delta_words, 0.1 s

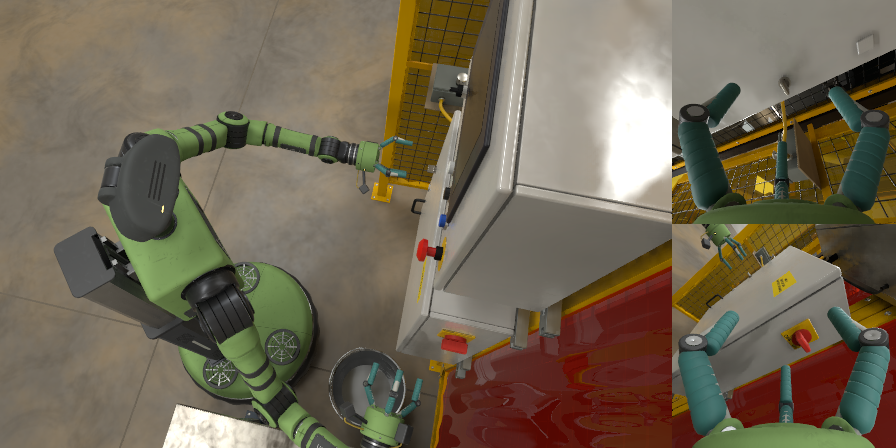R 106 1105 92, 34 -7 94, -4 -100 -6, 102. L 171 1234 662, 98 0 -22, 0 100 2, 102. Camera 2163, -3 93 36, 100 3 0

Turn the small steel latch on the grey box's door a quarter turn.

R right 0 L left 48 up 2 away 11 tipaway 0
